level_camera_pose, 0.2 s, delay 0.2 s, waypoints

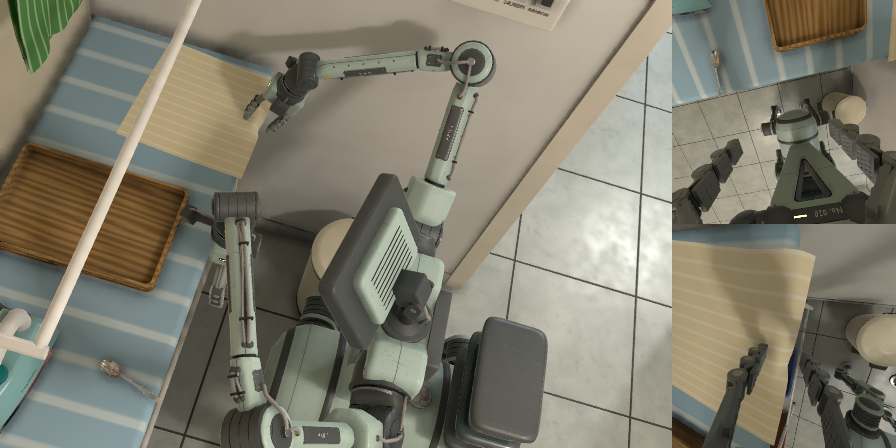R 97 1534 1091, -32 94 11, 89 34 -29, 50. L 38 1312 595, 0 100 0, 23 0 97, 116. Camera 2393, 16 87 47, 98 -18 0
R524883523468594511589534471050 L509828399500600500523500597116

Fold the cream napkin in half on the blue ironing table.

R524886523444581519577559475050
